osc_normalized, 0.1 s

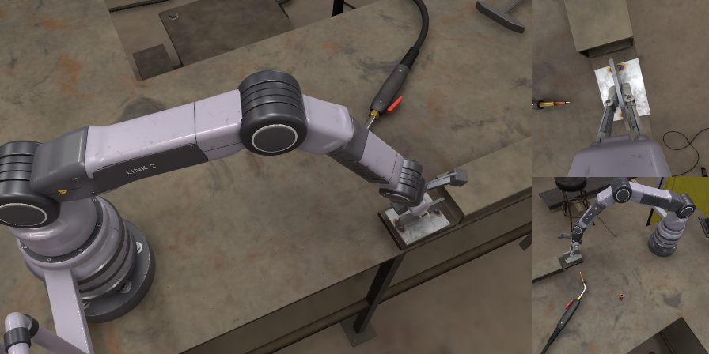R 606 -167 67, 44 1 -90, 3 -100 1, 6. Camera 185 -458 919, 18 49 -85, 91 -40 -4

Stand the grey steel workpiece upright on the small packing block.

[-0.001, 0.000, -0.009, 0.000, 0.000, 0.000, 1.00]
